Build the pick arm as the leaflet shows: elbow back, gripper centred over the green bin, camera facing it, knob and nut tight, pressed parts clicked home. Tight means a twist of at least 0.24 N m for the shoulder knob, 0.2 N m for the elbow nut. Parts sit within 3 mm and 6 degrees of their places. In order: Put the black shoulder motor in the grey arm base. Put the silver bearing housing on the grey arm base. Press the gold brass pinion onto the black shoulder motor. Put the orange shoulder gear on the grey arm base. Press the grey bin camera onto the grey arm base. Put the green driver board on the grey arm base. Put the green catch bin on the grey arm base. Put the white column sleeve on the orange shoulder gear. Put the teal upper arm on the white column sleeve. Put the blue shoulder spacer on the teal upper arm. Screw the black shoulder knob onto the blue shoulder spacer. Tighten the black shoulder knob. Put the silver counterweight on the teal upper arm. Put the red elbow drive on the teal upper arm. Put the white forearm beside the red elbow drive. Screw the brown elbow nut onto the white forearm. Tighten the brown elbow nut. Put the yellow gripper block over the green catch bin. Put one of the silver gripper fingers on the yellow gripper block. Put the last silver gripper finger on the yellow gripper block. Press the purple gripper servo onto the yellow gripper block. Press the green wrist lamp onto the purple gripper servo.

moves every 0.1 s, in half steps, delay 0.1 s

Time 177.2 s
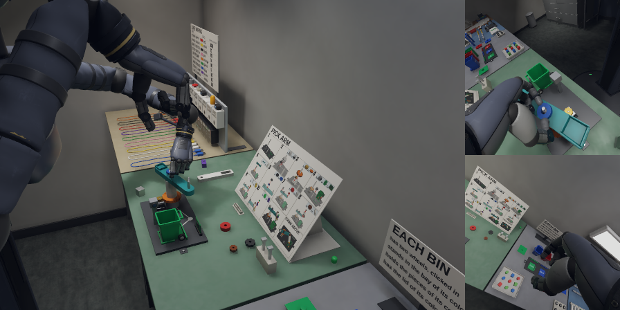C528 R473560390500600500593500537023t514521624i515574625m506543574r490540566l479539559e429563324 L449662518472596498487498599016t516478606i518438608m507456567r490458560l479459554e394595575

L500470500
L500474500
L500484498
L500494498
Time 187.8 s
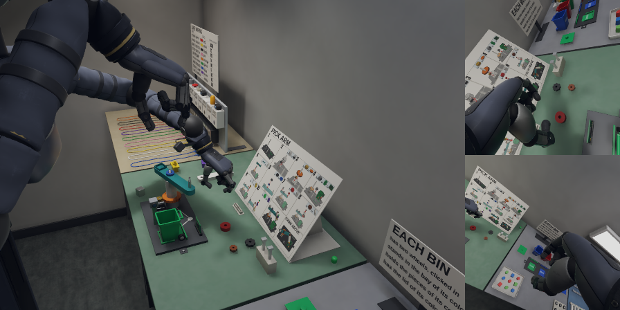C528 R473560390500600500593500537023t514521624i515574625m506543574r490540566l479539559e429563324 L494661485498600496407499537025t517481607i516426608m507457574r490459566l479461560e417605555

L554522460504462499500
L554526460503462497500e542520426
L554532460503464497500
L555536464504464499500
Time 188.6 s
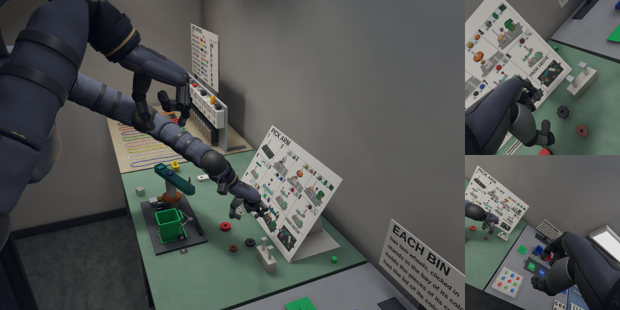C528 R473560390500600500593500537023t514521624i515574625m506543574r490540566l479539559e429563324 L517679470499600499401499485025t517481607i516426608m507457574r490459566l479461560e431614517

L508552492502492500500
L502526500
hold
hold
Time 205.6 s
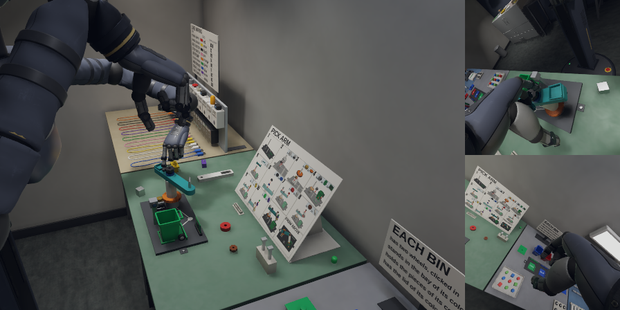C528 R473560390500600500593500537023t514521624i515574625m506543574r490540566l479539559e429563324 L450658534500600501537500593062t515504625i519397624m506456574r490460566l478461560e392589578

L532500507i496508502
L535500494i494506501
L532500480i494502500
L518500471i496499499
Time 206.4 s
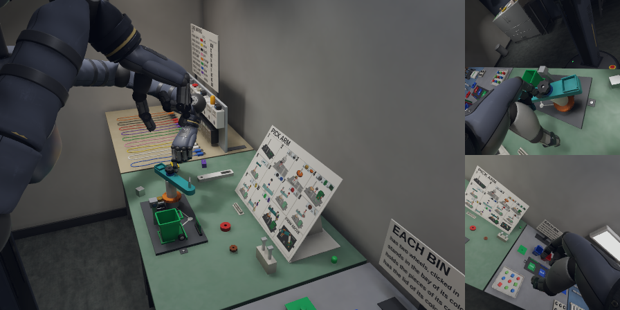C528 R474560390500600500593500537023t514521624i515574625m506543574r490540566l479539559e429563324 L456658528501600501536499593057t515504625i512408626m506456574r490460566l478461560e398590576

L461502493i503490499
L463502507i504495500
L470502520i505500501
L482502529i504503502
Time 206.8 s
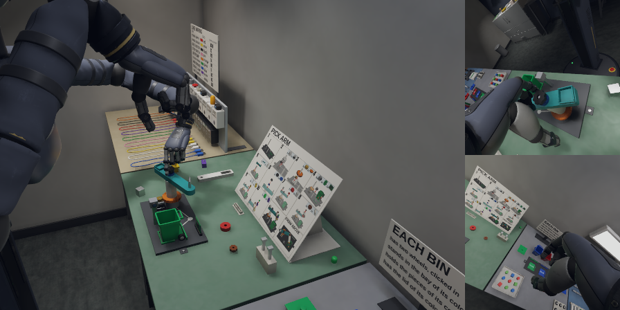C528 R473559390500600500593500537023t514521624i515574625m506543574r490540566l479539559e429563324 L449658529500600501537499593064t515504625i515395624m506456574r490460566l478461560e393589578

L494502534i503506502
L509502529i501507502
L518502523i500509502
L515500513i499508501
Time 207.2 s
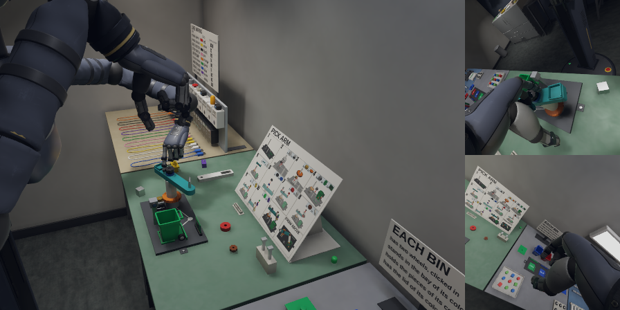C528 R473560390500600500593500537023t514521624i515574625m506543574r490540566l479539559e429563324 L450658534500600500537500593062t515504625i519398625m506456574r490460566l478461560e391589578

Li499507501
Li498504500
Li497501500
Li497499500
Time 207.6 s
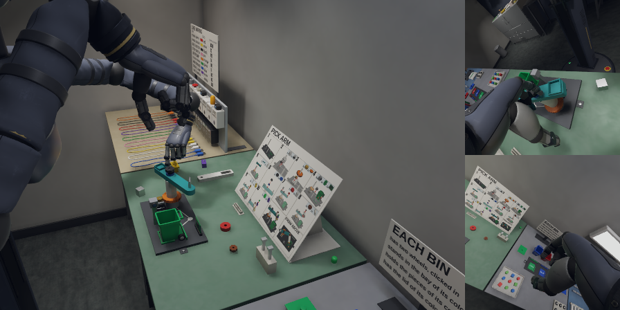C528 R473560390500600500593500537023t514521624i515574625m506543574r490540566l479539559e429563324 L451658535500600501537500593058t515504625i518406626m506456574r490460566l478461560e392589578

Li496498500
L506500499i496497499
L520500499i497496499
L528498495i497495498
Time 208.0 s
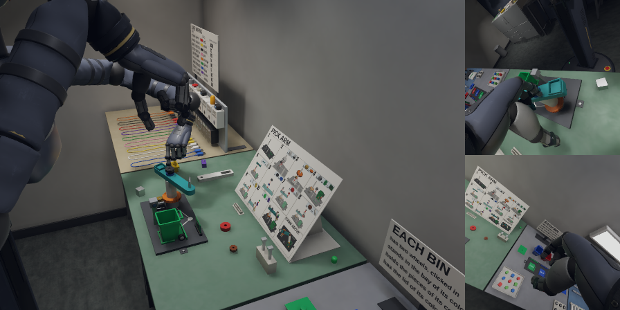C528 R473559390500600500593500537023t514521624i515574625m506543574r490540566l479539559e429563324 L452658535500600501537499593058t515504625i515407626m506456574r490460566l478461560e394589577

L527500485i498493498
L521500476i498493498
L509500469i499491498e517496494
L496500466i499490498e508496498
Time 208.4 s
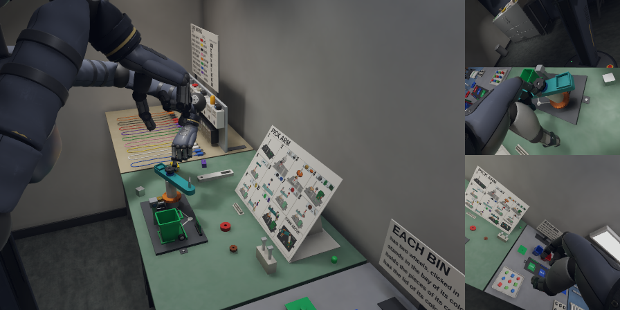C528 R474560390500600500593500537023t514521624i515574625m506543574r490540566l479539559e429563324 L457658532500600500537500593058t515504625i513407626m506456574r490460566l478461560e398590575

L482500469i501489498
L474500477i502490498
L469500489i504494499
L468502504
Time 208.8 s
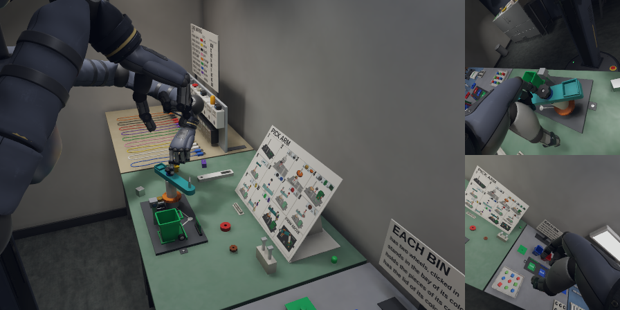C528 R473560390500600500593500537023t514521624i515574625m506543574r490540566l479539559e429563324 L454658526500600501537499593064t515504625i512395623m506456574r490460566l478461560e396590576

L471502515i504502501
L478502522i503504501
L488500528i503507502
L501500529i501509503
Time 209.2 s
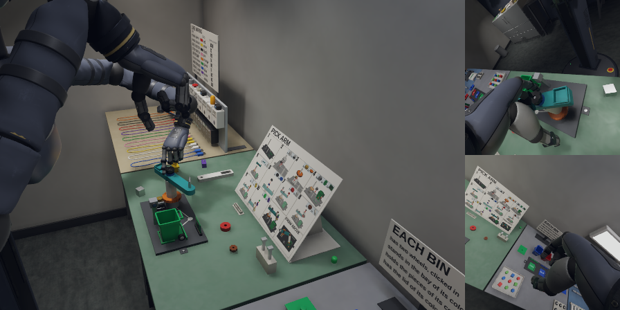C528 R473560390500600500593500537023t514521624i515574625m506543574r490540566l479539559e429563324 L449658530500600501537499593063t515504625i517395624m506456574r490460566l478461560e391589579

L514500525i499508502
L525500521i499509502
L534502513i498510502
L537502499i495509502
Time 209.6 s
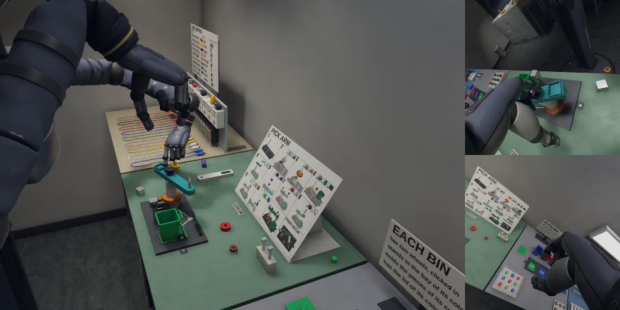C528 R473559390500600500593500537023t514521624i515574625m506543574r490540566l479539559e429563324 L452659535500600500538500593060t515504625i521402626m506456574r490460566l478461560e394589577

L534500486i493505501
L523500474
L511500467i496496499
L498500467i497493498
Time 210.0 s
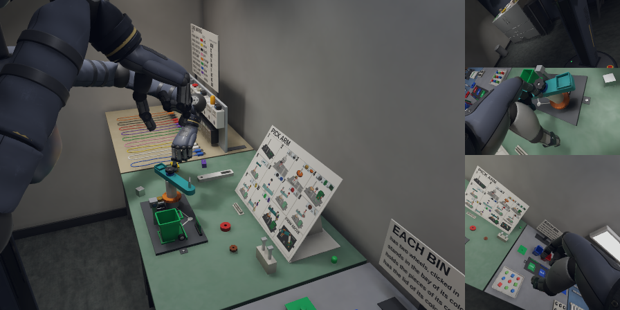C528 R474560390500600500593500537023t514521624i515574625m506543574r490540566l479539559e429563324 L457659531500600500537500593055t515504625i514412627m506456574r490460566l478461560e398590575

L485500471i499490498
L474502477i501488497e491494506
L469502489i502488498
L466502502i504492498
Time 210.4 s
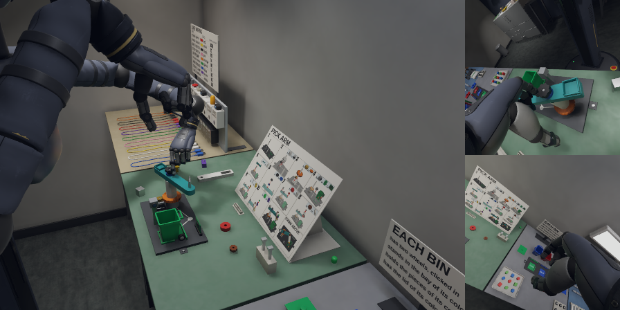C528 R474560390500600500593500537023t514521624i515574625m506543574r490540566l479539559e429563324 L454659526500600501536499593061t515504625i511400624m506456574r490460566l478461560e396590576

L466502512
L475502522i505501501
L489500531i503504502
L504500532i502505502
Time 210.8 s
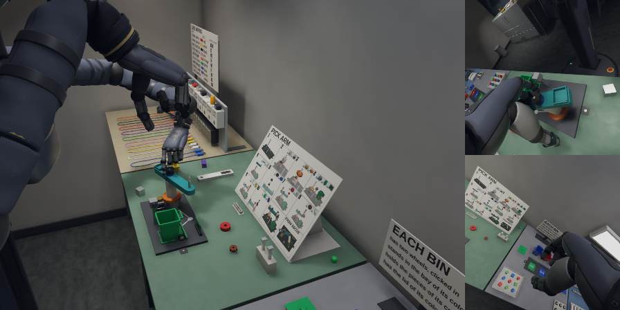C528 R473559390500600500593500537023t514521624i515574625m506543574r490540566l479539559e429563324 L449659530500600500537499593064t515504625i517393623m506456574r490460566l478461560e391589578

L517500527i500509503
L525500517i499509502
L531498509i498509502
L536498498i496508501
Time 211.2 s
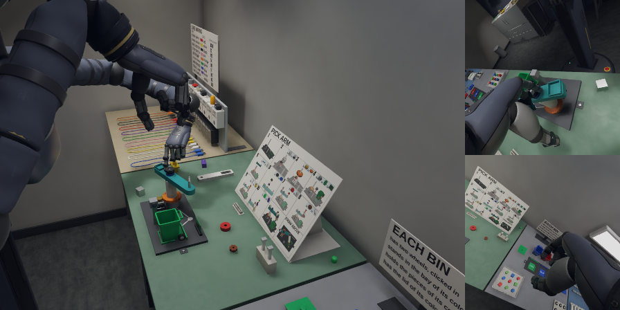C528 R473559390500600500593500537023t514521624i515574625m506543574r490540566l479539559e429563324 L452659535500600500538500593060t515504625i521401626m506456574r490460566l478461560e394589578

L536500485
L525500476i496499500
L511500469i496496499
L496500466i495494498
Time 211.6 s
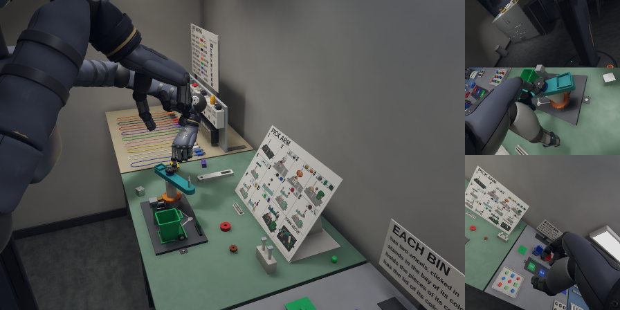C528 R474560390500600500593500537023t514521624i515574625m506543574r490540566l479539559e429563324 L457659531500600500537500593056t515504625i516410627m506456574r490460566l478461560e398590575

L484500467i496491498
L475500473i498488498
L467502481i501488498e482490510
L462498478i502493498
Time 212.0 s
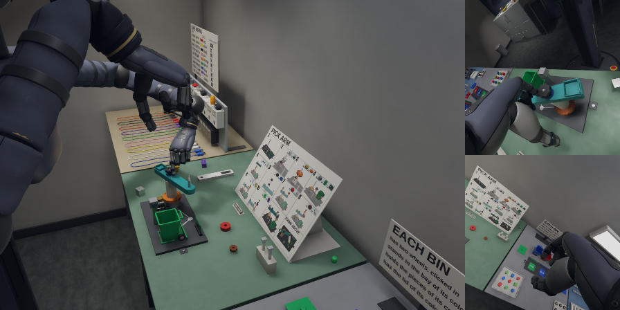C528 R474560390500600500593500537023t514521624i515574625m506543574r490540566l479539559e429563324 L453659525500600501537499593062t515504625i511399624m506456574r490460566l478461560e396590576

L464486461i504497499
L474484459i503501501
L490490476i502503501
L500498492i501504501
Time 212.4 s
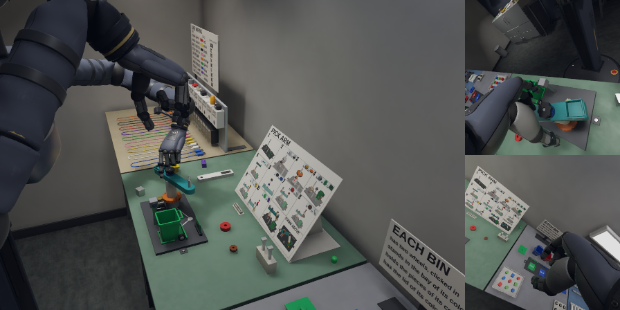C528 R473560390500600500593500537023t514521624i515574625m506543574r490540566l479539559e429563324 L448656519500600501537499593062t515504625i515399625m506456574r490460566l478461560e394589577

hold
hold
L498496500500460500500t500493500i500508500
L500494500500422500500t500489500i500514501
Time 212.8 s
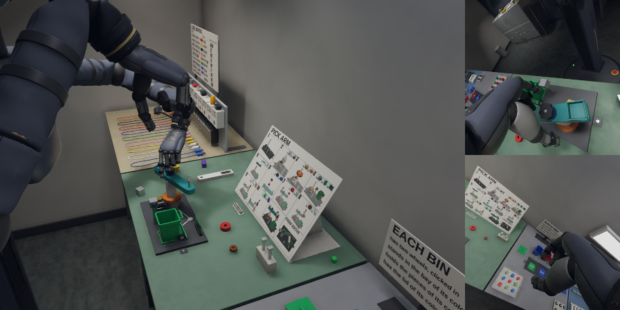C528 R474560390500600500593500537023t514521624i515574625m506543574r490540566l479539559e429563324 L448656519500600501526499597058t515503625i515403625m506456574r490460566l478461560e392589578

L498494500498408500500t500489500i500513500
L498498499498406499500t500490500i500512500
L500500498500414498500t500490500i500511500e444474517
L500500498500424498500t500490500i500505500
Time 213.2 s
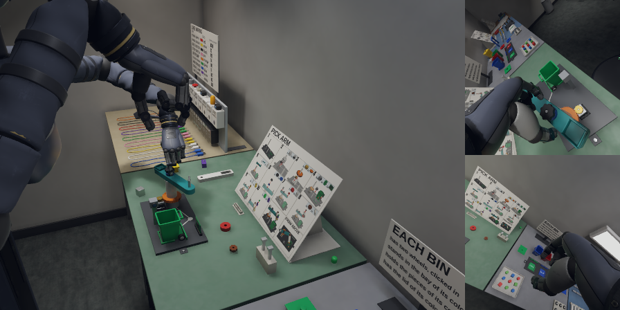C528 R473559390500600500593500537023t514521624i515574625m506543574r490540566l479539559e429563324 L448656519499600501460499591036t515489625i515420625m506456574r490460566l478461560e378584583

L500500498500428498500t500491500i500505500e460500505
L498502499500428500500t500499499i500505499e462516503
L498500499500430500500t500502500i500501500e469526499
L498500499500426498500t500497499i500504499e473544492
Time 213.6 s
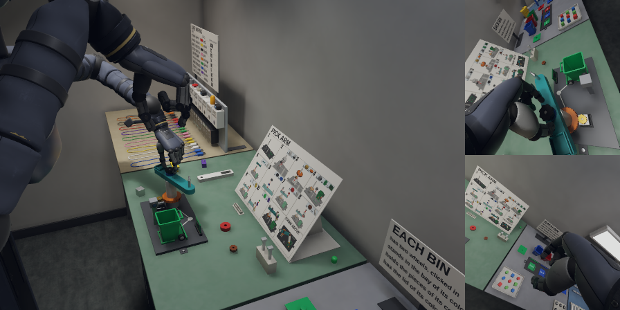C528 R473560390500600500593500537023t514521624i515574625m506543574r490540566l479539559e429563324 L448656518499600500419499558028t515484624i515426625m506456574r490460566l478461560e371587584

L500502500500418498500t501481497i502517497m500500498r500499498l501500498e482558486
L502500501500412498500t500496500i500503500m501500500r500499500l501500500
L502500500502408500500t501488498i501512498m500500498r500500498l500500499
L500504500502406500500t500508501i499493501m500500501r500500501l500500501
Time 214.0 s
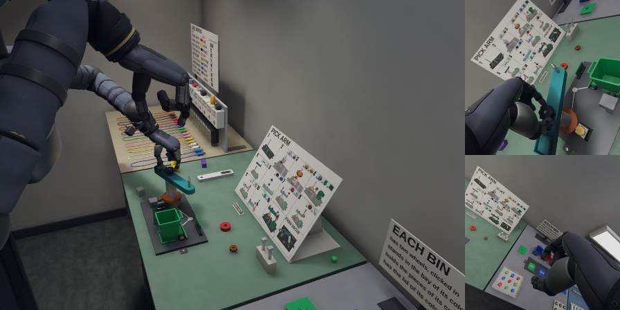C528 R473560390500600500593500537023t514521624i515574625m506543574r490540566l479539559e429563324 L448656518500600500400500497016t515475624i516431625m507456573r490459565l479461559e370600580

L500508500502406500500t500507501i499492501
L500510500502426501500t500509501i498490501
L500506500502464501500t500503500i499497500m500500501
L498502500502490501500t500499500i500501500
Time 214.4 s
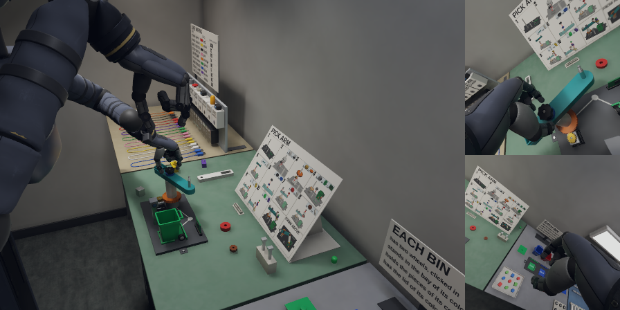C528 R474560390500600500593500537023t514521624i515574625m506543574r490540566l479539559e429563324 L448657518501600500414501449028t515483624i514423626m506456574r490459566l479461559e378614571

hold
hold
L500502500500488502500i500501500e513504495
L500502502499476502500
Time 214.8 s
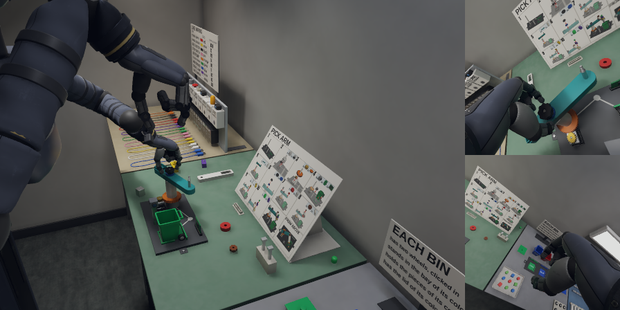C528 R473559390500600500593500537023t514521624i515574625m506543574r490540566l479539559e429563324 L448657519500600501417501445025t515481624i515425626m506457574r490459566l479461559e379615570

L502502501499474502500
L502500501500476502500
L500500500500486500500
L500500500500496500500
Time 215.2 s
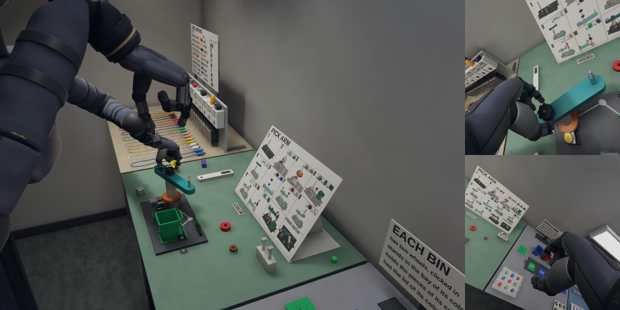C528 R473560390500600500593500537023t514521624i515574625m506543574r490540566l479539559e429563324 L448657519500600500427500432025t515481624i515425626m506457574r490459566l479461559e382618567

hold
hold
Lt500496500i500505500
Lt500495500i500506500
Lt500495500i500506500
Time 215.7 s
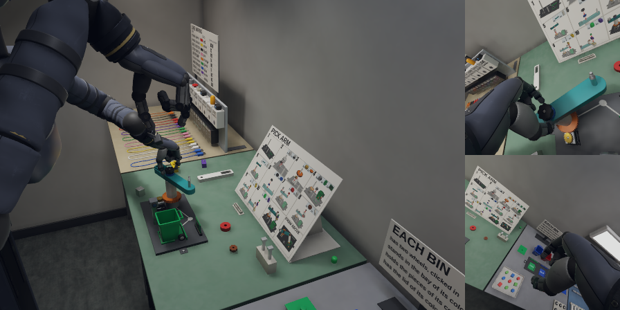C528 R473560390500600500593500537023t514521624i515574625m506543574r490540566l479539559e429563324 L448657519499600500427500432020t515478625i515429626m506457574r490459566l479461559e382619567

Lt500495500i500506500
Lt500496500i500506500
Lt500499499i500503499
Lt501483495i502518494m500500498r500500499l500500499
Lt503467487i505533485m500500497r500500497l500500497
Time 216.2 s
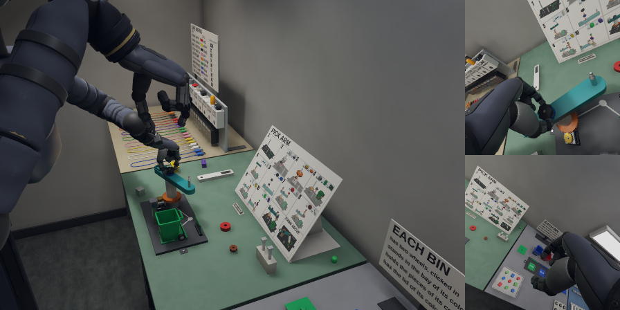C528 R473560390500600500593500537023t514521624i515574625m506543574r490540566l479539559e429563324 L448657519499600500427500432015t515475624i515433625m506456574r490459566l479461559e382618567

Lt505456479i508542477l501500497
Lm500500497r500500497
Li505541478m500500497r500500497l501499498
Lt507458480m500500497l500500498
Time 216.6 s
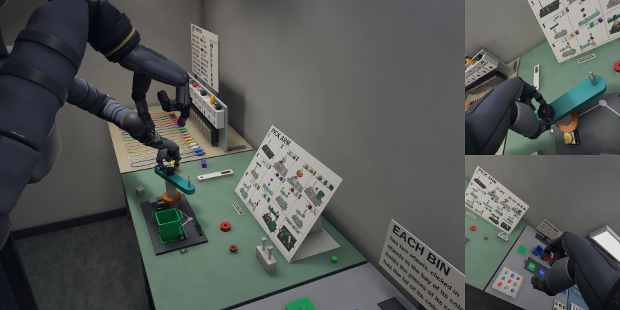C528 R473560390500600500593500537023t514521624i515574625m506543574r490540566l479539559e429563324 L448658519499600500427500432013t513473624i516434625m506456570r490460562l479460556e382619567

Lm500500497r500500497l500500498
Lm500500497r500500497l500500498
hold
L500498500500508500500i507541478m500500497r500499497l500499498
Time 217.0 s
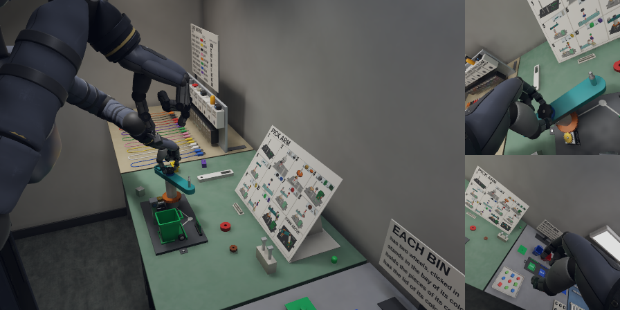C528 R473560390500600500593500537023t514521624i515574625m506543574r490540566l479539559e429563324 L448658519499600500426500432013t514473624i516434625m506456566r490460559l479460553e382619567

L500498500500520500500
L500500500500530500500
L500500500500534500500t507458479m500499498r499499499l500499499
L500500500500534500500
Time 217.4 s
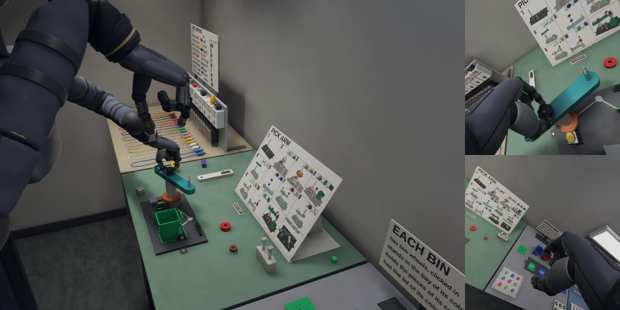C528 R473560390500600500593500537023t514521624i515574625m506543574r490540566l479539559e429563324 L448658519499600501414500448013t516473624i515434625m506456564r490459557l478459552e379614571

L500498500500534500500
L500498500500534498500r500498499
L500498498498534499500
L500498498498534500500
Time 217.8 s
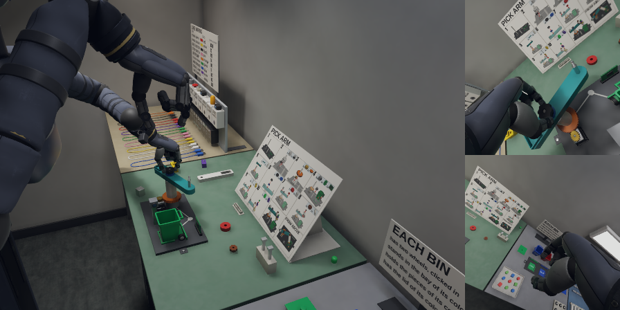C528 R473560390500600500593500537023t514521624i515574625m506543574r490540566l479539559e429563324 L448658519499600501404500472013t517472624i515433625m506455563r490457556l478458551e374607576

L500500500500534500500
L500500500500534500500
L500500498500534500500t503459480
L500500498500532498500
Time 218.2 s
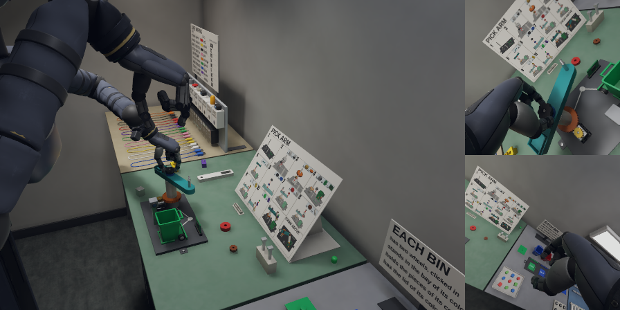C528 R473560390500600500593500537023t514521624i515574625m506543574r490540566l479539559e429563324 L448658519499600501400499498013t518472624i515433625m506455563r490457556l478458551e371601579

L500500498498532499500
L500500498498534500500
L500498498500534502500
L500498498500534500500
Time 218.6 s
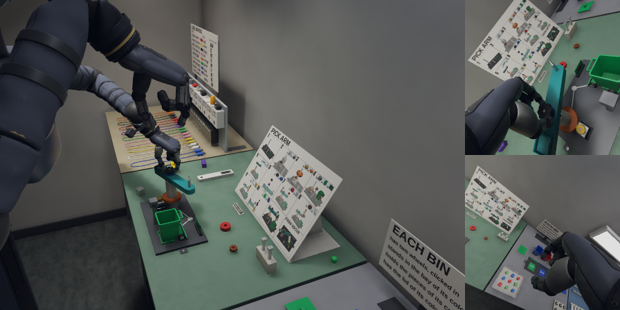C528 R473560390500600500593500537023t514521624i515574625m506543574r490540566l479539559e429563324 L448658519499600501403499526013t517472624i515433625m506455563r490457556l478458551e369596581

L500500500500534500500
L498500500500534500500
L498500500500534500500
L500500500500534500500
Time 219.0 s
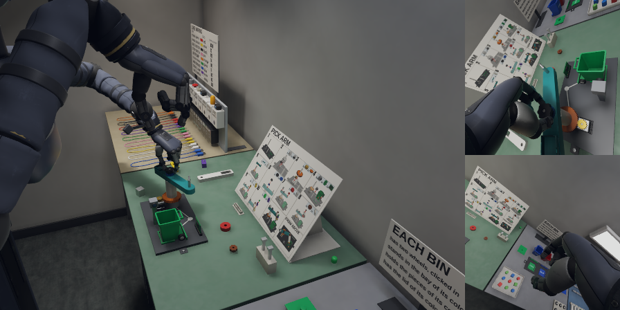C528 R473560390500600500593500537023t514521624i515574625m506543574r490540566l479539559e429563324 L448658519500600501412499547013t517472624i515433625m506455563r490457556l478458551e368592582

L498500500500534500500
L498500500500534500500
L500500500500534500500t503460480i509542477
L500500500500534500500
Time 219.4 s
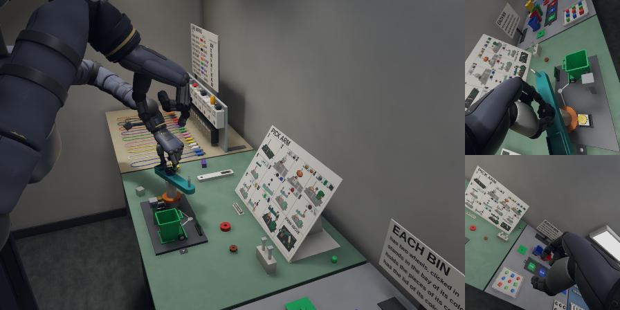C528 R473560390500600500593500537023t514521624i515574625m506543574r490540566l479539559e429563324 L448658519500600501427500568013t517472624i515433625m506455563r490457556l478458551e370590583

L498500500500534500500
L498500500500534500500e515494501
L500500500500534502500
L500500498500534502500
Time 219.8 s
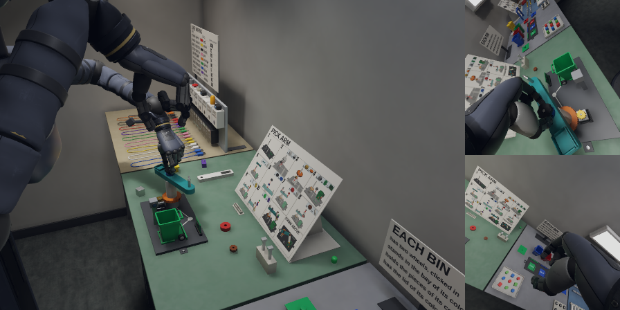C528 R473560390500600500593500537023t514521624i515574625m506543574r490540566l479539559e429563324 L448658519500600501446499584013t516472624i515433625m506455563r490457556l478458551e373590583

L500500498500534500500
L498500499500534500500
L498498499500534500500
L500498498500534500500
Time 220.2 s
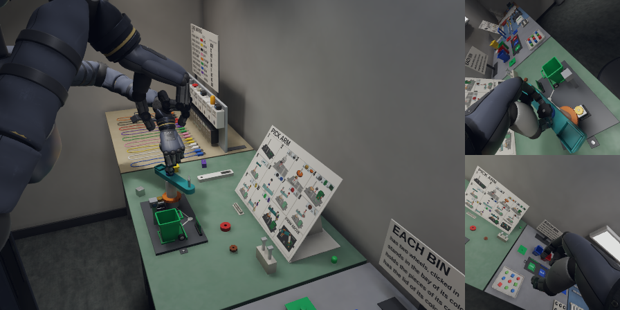C528 R473560390500600500593500537023t514521624i515574625m506543574r490540566l479539559e429563324 L448658519501600501470499595013t516472624i515433625m506455563r490457556l478458551e377592581

L500498498500534500500
L500498498500534500500
L500500500500534500500
L500498500500534500500t503460480
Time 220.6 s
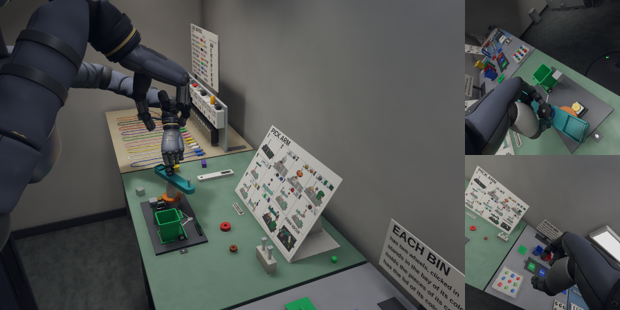C528 R473560390500600500593500537023t514521624i515574625m506543574r490540566l479539559e429563324 L448658519501600500495500600013t516472624i515433625m506455563r490457556l478458551e382595580

L498498499500534500500
L498498499500534500500
L498498499500534502500
L498498499502534501500
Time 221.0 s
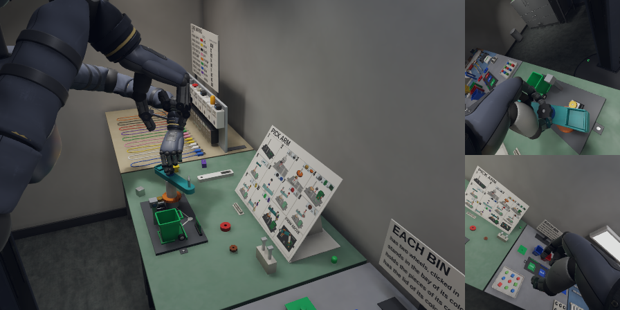C528 R474560390500600500593500537023t514521624i515574625m506543574r490540566l479539559e429563324 L448658519501600500521500598013t515472624i515433625m506455563r490457556l478458551e387597577

L498498500502534500500
L500500500500534500500
L500500500500534500500
L498500500500534500500
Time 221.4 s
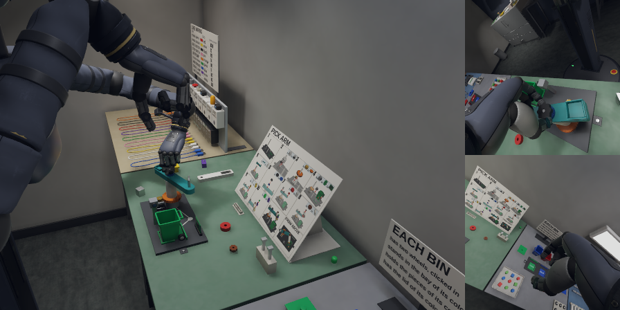C528 R473560390500600500593500537023t514521624i515574625m506543574r490540566l479539559e429563324 L448658519501600500545500589013t515472624i515433625m506455563r490457556l478458551e393598574

L500500500502534500500e528498489
L500500500502534500500
L500500500500534500500
L500500500500526502500
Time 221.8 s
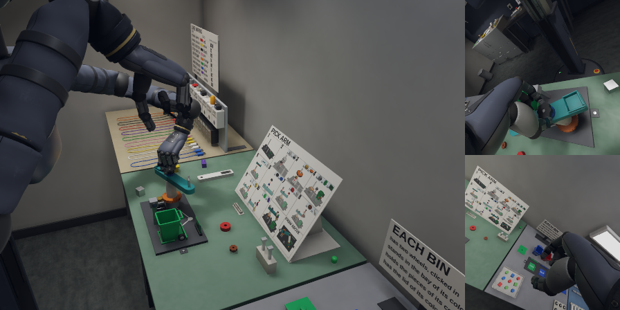C528 R473560390500600500593500537023t514521624i515574625m506543574r490540566l479539559e429563324 L448658519501600499567500575013t515472623i515433625m506455563r490457556l478458551e399599572

hold
hold
Lt501469487i506534485
Lt500489497i502512497
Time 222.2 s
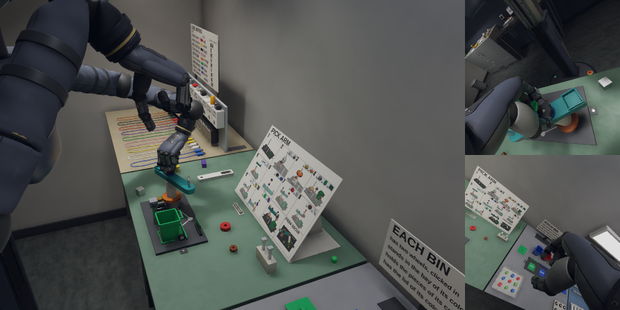C528 R473560390500600500593500537023t514521624i515574625m506543574r490540566l479539559e429563324 L448658519500600500570500571013t516472624i515433625m506455563r490457556l478458551e400599571

Lt500501500i500499500
Lt500502500i499498500
Lt500502500i500497500
Lt500503500i500496500
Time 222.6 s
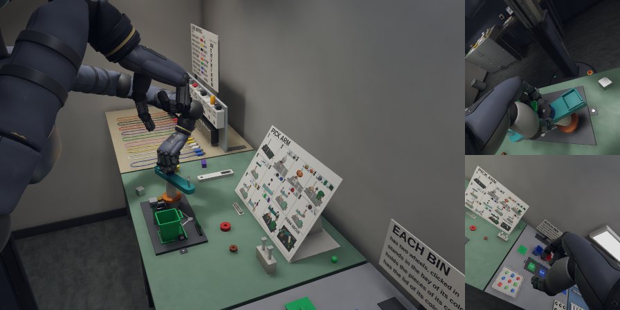C528 R473560390500600500593500537023t514521624i515574625m506543574r490540566l479539559e429563324 L448658519500600500570500571018t516475624i515429625m506455563r490457556l478458551e400599571

Lt500508500i501493500m500501505r500502503l500501502
Lt499506500i500495500m500502507r500501503l501502506
Li500499500m500501509r500502506l500501504
Lm500500506r500501503
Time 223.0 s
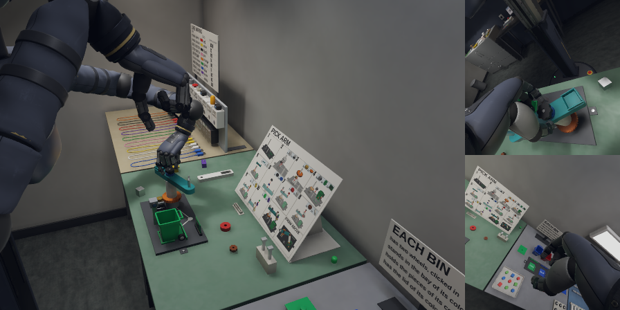C528 R473560390500600500593500537023t514521624i515574625m506543574r490540566l479539559e429563324 L448658519500600500570500571025t515481624i515424625m506457570r490458560l478460556e400599571

L500498500500494498500t500500501m500499504r500500502l500500502
L500494500500464498500r500500502
L500492498500432500500m500500502
L498494499500418500500t500499500r500500502l501500502
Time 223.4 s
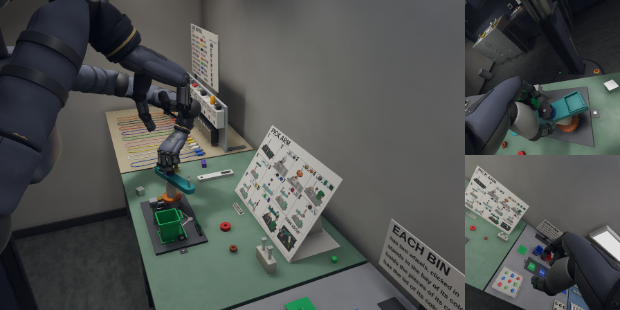C528 R474560390500600500593500537023t514521624i515574625m506543574r490540566l479539559e429563324 L448657519501600500549499587025t515481625i515425625m506456574r490459563l478460557e395598574

L498496500500414500500r500500502e432478533
L500498500500412500500r500500502
L502500500500414498500l500501501
L500500500500414498500r500501501
